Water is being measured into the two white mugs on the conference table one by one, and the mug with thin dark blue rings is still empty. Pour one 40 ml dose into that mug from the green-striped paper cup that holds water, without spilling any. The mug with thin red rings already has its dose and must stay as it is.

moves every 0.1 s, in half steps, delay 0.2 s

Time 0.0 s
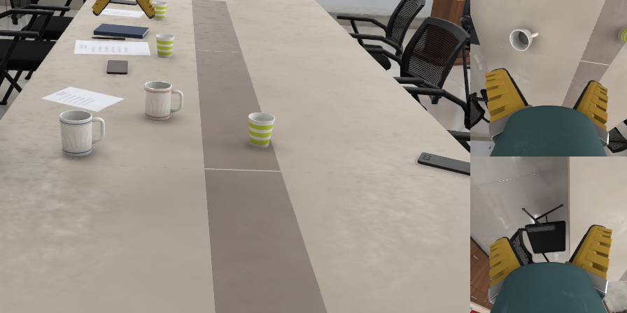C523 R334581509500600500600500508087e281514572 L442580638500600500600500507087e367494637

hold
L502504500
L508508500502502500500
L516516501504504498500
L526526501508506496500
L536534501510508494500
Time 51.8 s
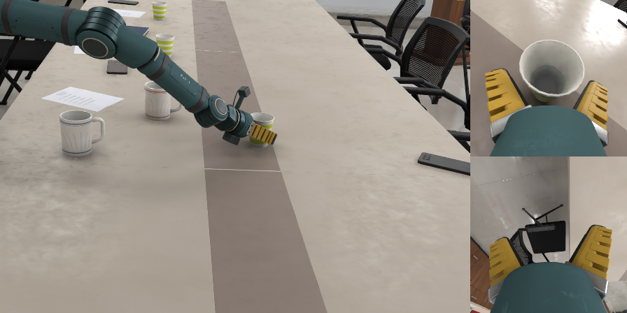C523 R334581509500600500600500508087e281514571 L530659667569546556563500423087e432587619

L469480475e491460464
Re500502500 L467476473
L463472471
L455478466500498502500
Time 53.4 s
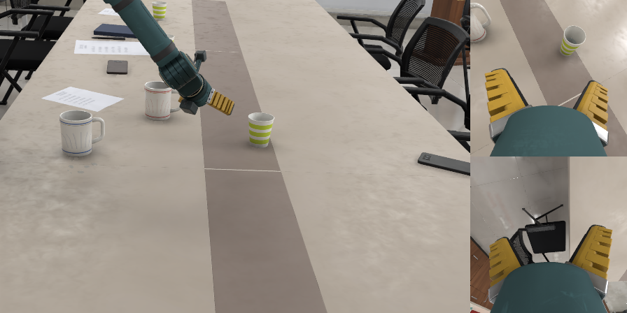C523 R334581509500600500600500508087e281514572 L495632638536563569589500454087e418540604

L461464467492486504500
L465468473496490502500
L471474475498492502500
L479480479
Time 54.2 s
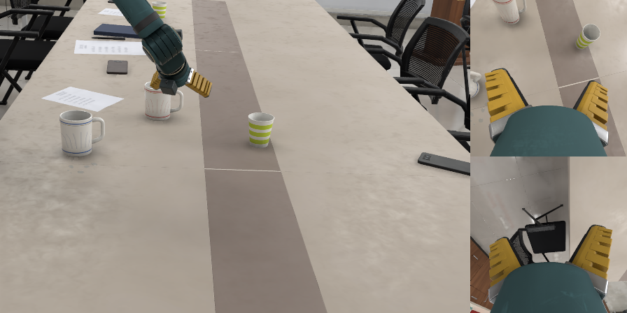C523 R334581509500600500600500508087e281514572 L479618624520571568596500472087e409526605

hold
hold
hold
hold
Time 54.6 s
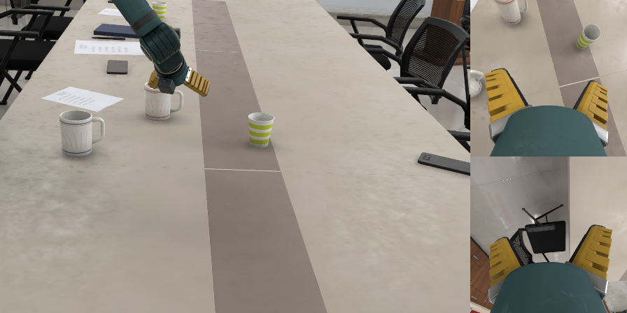C523 R334581509500600500600500508087e281514572 L479617623519571568596500472087e409526605

hold
hold
hold
hold
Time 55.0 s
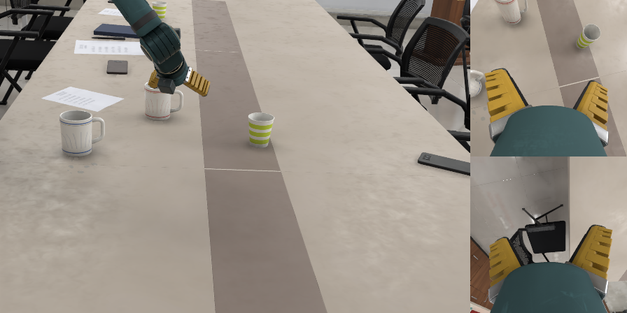C523 R334581509500600500600500508087e281514572 L479617623519571568596500472087e409526605

hold
hold
hold
hold
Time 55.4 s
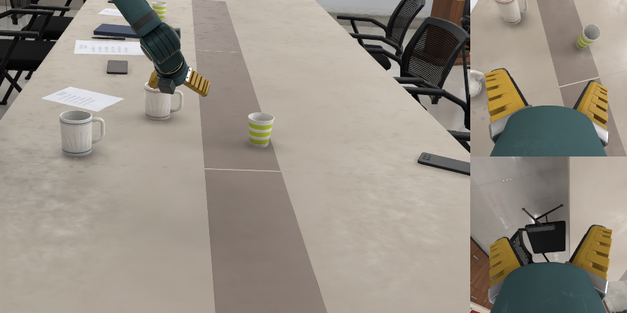C523 R334581509500600500600500508087e281514572 L479617623519571568596500472087e409526605

hold
hold
hold
hold
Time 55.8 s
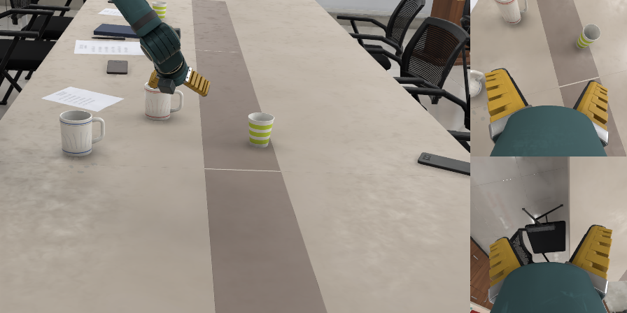C523 R334581509500600500600500508087e281514572 L479617623519571568596500472087e409526605

done
